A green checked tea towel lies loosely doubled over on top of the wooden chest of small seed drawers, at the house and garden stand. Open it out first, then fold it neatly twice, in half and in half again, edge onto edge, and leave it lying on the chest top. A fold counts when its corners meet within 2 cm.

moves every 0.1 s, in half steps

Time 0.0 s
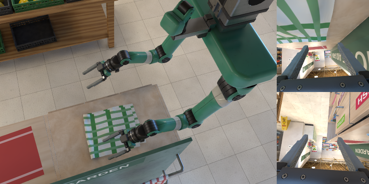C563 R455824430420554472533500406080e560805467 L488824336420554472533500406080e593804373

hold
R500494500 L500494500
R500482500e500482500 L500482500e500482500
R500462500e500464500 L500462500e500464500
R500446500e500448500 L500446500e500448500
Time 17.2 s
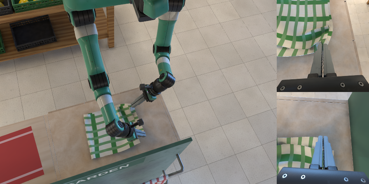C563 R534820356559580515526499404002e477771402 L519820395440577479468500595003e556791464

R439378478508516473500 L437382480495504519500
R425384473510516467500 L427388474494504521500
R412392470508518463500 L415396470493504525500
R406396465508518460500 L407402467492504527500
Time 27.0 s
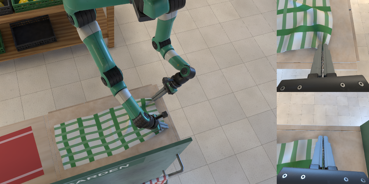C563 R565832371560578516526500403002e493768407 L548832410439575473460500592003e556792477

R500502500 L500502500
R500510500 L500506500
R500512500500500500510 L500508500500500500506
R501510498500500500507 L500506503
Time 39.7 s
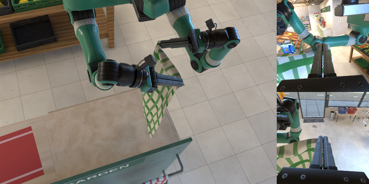C563 R552688358592538512513501401002e484714379 L537692398401506487487499599002e593746418

R487508497 L487508497500500497500
R470518492498502499500 L470518492499500494500
R441536485498504496500 L443536486499500492500
R417552479499508494500 L419550481501498488500
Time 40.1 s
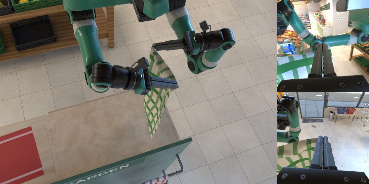C563 R546692356592537510511500401002e481718378 L531695396401509487487500599002e589747417

R401564477500508493500 L403562478503498487500
R395568475500510493500 L395566475501498486500
R393570476500510493500 L394568474501496486500
R391570474500512493500 L394570474501496486500
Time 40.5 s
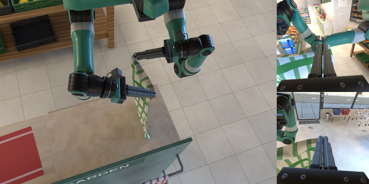C563 R529703352594533505505499400002e468732377 L514706392402517486486501599002e575753414

R392572473500512493500 L393570476504494485500
R394574474500512493500 L395574475504494485500
R395576475500512493500 L395576475503494487500
R397578476500512493500 L398578475501492486500
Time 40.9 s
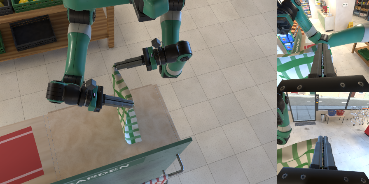C563 R511715348596529498498500400002e454745381 L496719388405525483483500599002e558759415

R400580476500512493500 L400580476501492486500
R403584476500512493500 L401582477501492486500
R404588477499512494500 L404588477504492485500
R407590477499512494500 L407590477504492485500
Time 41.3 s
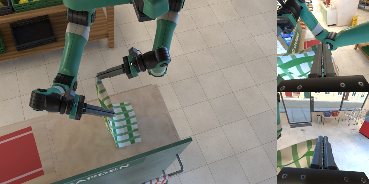C563 R494729344597524491491500400002e444756388 L479732384408533480479500598002e545765420

R409594478499512494500 L411594477504492485500
R413598479501512496500 L415598480503492487500
R422604480500510497500 L421604482503492487500
R428608482498508499500 L428608482504492485500
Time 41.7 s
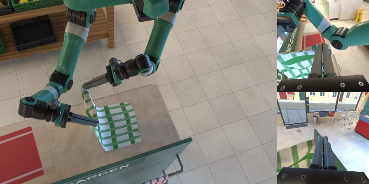C563 R480746340597521486485500401002e438763395 L465749381411540477475500597002e536770428

R439610484498506499500 L439610484504492485500
R449606488 L451606485504492485500
R465586490 L465588490501494488500
R478564496 L479566494502494491500
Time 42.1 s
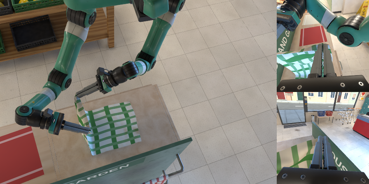C563 R472762338597520484483500401002e435766400 L457765379416547475471500596002e532774434

R496544499 L498546499500496493500
R514538505502500504500 L515538504502498494500
R539550512501498508500 L537548511503496490500
R558566519502494514500 L557564518505496486500
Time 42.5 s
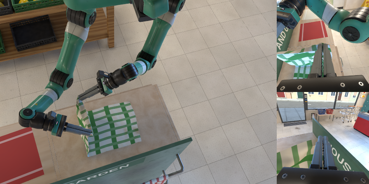C563 R475770339596523484484500401002e437769401 L460773380418551474469500595002e534776437

R573584523503490522500 L570580524506494482500
R579590525504486528500 L576586526507494478500
R579590525504484534500 L576586526507494478500
R575584527502482537500 L573582526507494478500
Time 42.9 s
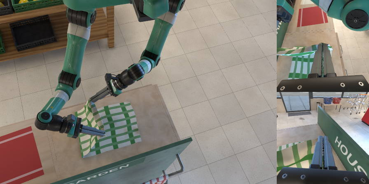C563 R488785343592538493492500400002e445773404 L472787384426561473466501594002e540782444

R572580525502480540500 L570578524509494479500
R569578525501480541500 L567576524507494480500
R570578524500480540500 L567574521507494480500
R570578524498480539500 L569574522506494482500
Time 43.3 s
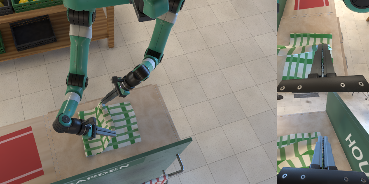C563 R500798348581558503504500400002e453775403 L484799388434570473463501593002e544786450

R575582527496478538500 L573578523507492485500
R578586527496478535500 L578582527505492486500
R576584528497480530500 L576582526506492489500
R569578525496484525500 L569574525505494491500
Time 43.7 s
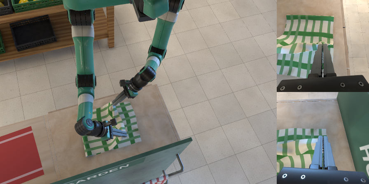C563 R513812352567573511516500401002e463775403 L496813392440576473459500591002e550790459

R554560519497488518500 L554558519
R537542514 L537538514501496496500
R520522507 L521520506
R508510503499498502500
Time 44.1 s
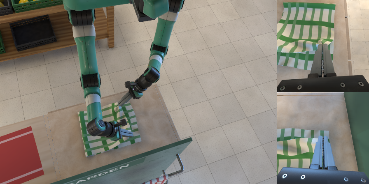C563 R519819354562577513520500402002e468775404 L503819394443577473457501590002e553791465

R502502501
L500500500
hold
R500500500
R504504501 L503504502
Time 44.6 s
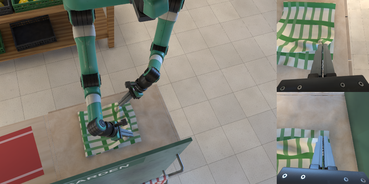C563 R519819354562577513521500402002e468775404 L503819394443577473457501590002e553791466

R509510505 L509510505
R521522509 L523522510
R532536514 L538536516500500503500
R541548519500498503500 L547548521
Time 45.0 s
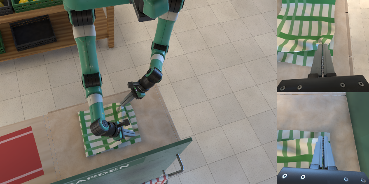C563 R523823356562577513521500402002e470776405 L507823396442577473458500591002e554791468

R541554522 L550554523
R535550517 L543550520500498500500
R526538512499500502500 L531538516
R515528507 L518528509
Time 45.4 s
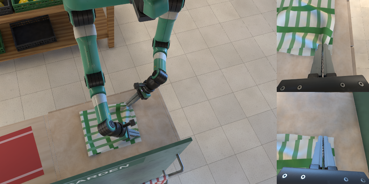C563 R528831359561578514522500402002e473776407 L513831400442577473457500590002e556792475

R508522503 L509522505
R503516500500500500510 L504516501500500500510
R501510498500500500507 L500510503500500500507
R501504496500500500508 L498504503500500500512
